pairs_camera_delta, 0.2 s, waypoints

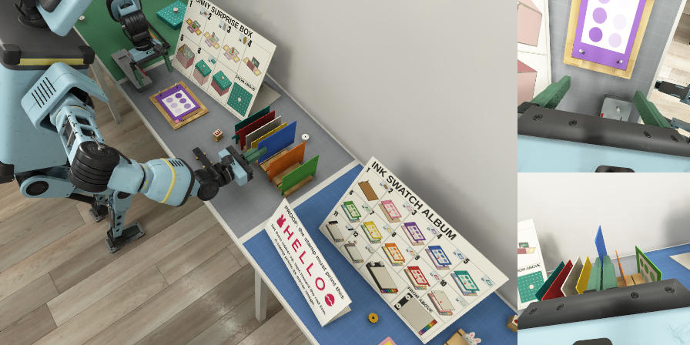R 10 -68 1240, 80 -50 32, 59 68 -43, 1. L -383 -359 1532, 15 69 71, -79 52 -33, 110. Base. Camera 1168, 0 -54 -84

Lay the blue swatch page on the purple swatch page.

R: position x=-18 y=-17 z=-36 rotation rx=+1.5 ry=-1.7 rz=-0.7 grip=-1 | L: position x=+0 y=+0 z=+0
